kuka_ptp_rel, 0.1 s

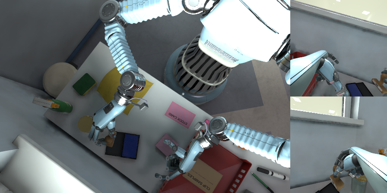R joints 48 60 -34 119 13 -66 105, 670 -174 892, 41 49 -77, 88 -45 18, 24, tips 17 69 127, 26 110 127, 7 110 127, -10 64 58, -22 62 51. L joints 124 55 -135 126 -4 -59 -159, 614 42 882, 28 -77 -57, -94 -34 1, 71, tips 16 -25 127, 16 -155 128, 7 -69 82, -9 -63 72, -21 -60 63. Torso joints 257. Camera 550 -78 1672, -12 -9 -99, -57 82 -1

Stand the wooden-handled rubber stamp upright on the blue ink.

R: PTP_REL {A1 -0.03, A2 -1.75, A3 -0.94, A4 0.03, A5 -1.05, A6 0.18, A7 -0.29}
R: GRIP(9.3)
